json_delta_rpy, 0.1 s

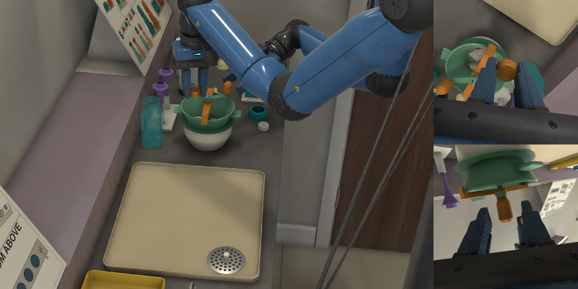R 409 -261 152, 63 70 -35, -74 67 0, 42. L 485 -126 201, 0 0 -100, 92 40 0, 27. Base. Camera 225 1248 1034, 12 -81 -58, -99 -16 3

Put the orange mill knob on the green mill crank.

{"right": {"position": {"x": 1.6, "y": 1.2, "z": -0.5}}, "left": {"position": {"x": -2.6, "y": -11.2, "z": 1.6}, "rotation": {"roll": 0.0, "pitch": 0.2, "yaw": -2.0}, "grip": 0.00}}
